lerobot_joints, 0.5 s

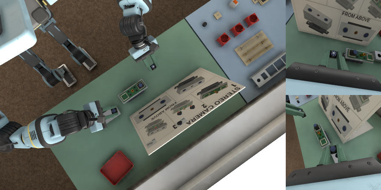R joints 98 8 -58 88 -116 73 -1, 576 107 124, 25 62 -74, 93 -37 0, 21. L joints 77 77 -44 128 53 -64 -134, 535 359 113, 69 -6 -72, -10 -100 0, 23. Torso joints 330. Base. Camera 650 206 992, -5 4 -100, 65 76 0
{"right_j1.pos": 98.5, "right_j2.pos": 8.1, "right_j3.pos": -58.2, "right_j4.pos": 87.9, "right_j5.pos": -116.4, "right_j6.pos": 72.9, "right_j7.pos": -1.2, "right_grip.pos": 19, "left_j1.pos": 77.3, "left_j2.pos": 77.4, "left_j3.pos": -44.3, "left_j4.pos": 127.7, "left_j5.pos": 53.4, "left_j6.pos": -63.9, "left_j7.pos": -133.9, "left_grip.pos": 21, "t1.pos": 329.9, "forward.pos": 0.0, "left.pos": 0.0, "turn_left.pos": 0.0}

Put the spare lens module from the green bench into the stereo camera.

{"right_j1.pos": 99.9, "right_j2.pos": -1.7, "right_j3.pos": -60.0, "right_j4.pos": 74.9, "right_j5.pos": -108.1, "right_j6.pos": 70.9, "right_j7.pos": -19.5, "right_grip.pos": 0, "left_j1.pos": 77.3, "left_j2.pos": 77.3, "left_j3.pos": -44.3, "left_j4.pos": 127.7, "left_j5.pos": 53.4, "left_j6.pos": -64.0, "left_j7.pos": -133.9, "left_grip.pos": 0, "t1.pos": 329.9, "forward.pos": 0.1, "left.pos": 0.1, "turn_left.pos": 0.0}
